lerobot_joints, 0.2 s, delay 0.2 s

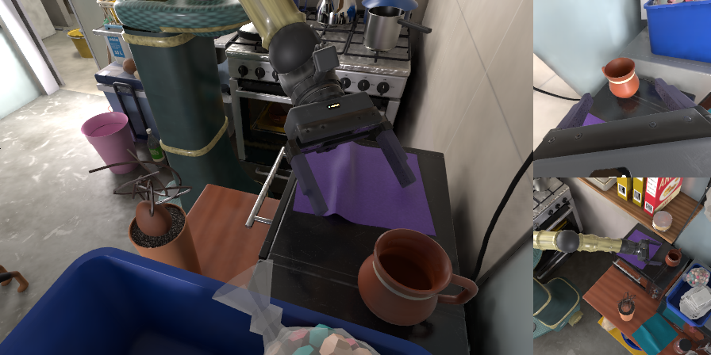R joints 68 64 30 83 15 -31 -39, 551 -601 1144, 58 -71 -41, -77 -63 0, 110. Torso joints 889. Camera 526 -869 1409, -25 67 -70, 95 32 -3
{"j1.pos": 68.0, "j2.pos": 64.0, "j3.pos": 29.7, "j4.pos": 82.8, "j5.pos": 15.4, "j6.pos": -31.1, "j7.pos": -38.6, "grip.pos": 100, "t1.pos": 889.1}

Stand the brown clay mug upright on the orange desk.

{"j1.pos": 62.9, "j2.pos": 72.3, "j3.pos": 25.9, "j4.pos": 64.5, "j5.pos": 18.1, "j6.pos": -22.2, "j7.pos": -40.7, "grip.pos": 100, "t1.pos": 889.1}
